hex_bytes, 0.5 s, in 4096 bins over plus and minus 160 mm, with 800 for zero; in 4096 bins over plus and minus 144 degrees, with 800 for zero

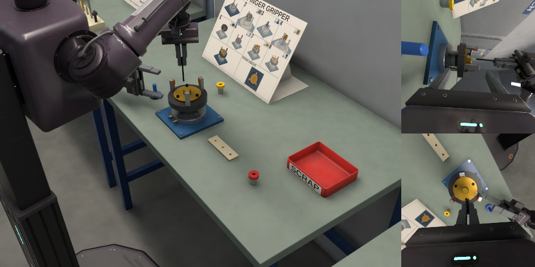R -92 751 1298, 0 100 1, -100 0 -3, 4. L -182 857 1336, 89 0 -46, 0 -100 0, 85. Base. Camera 963, -3 63 78, 100 4 0

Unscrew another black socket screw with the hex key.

8F18B57CF8047FFB0FFFF8008008008008008003A9800800800
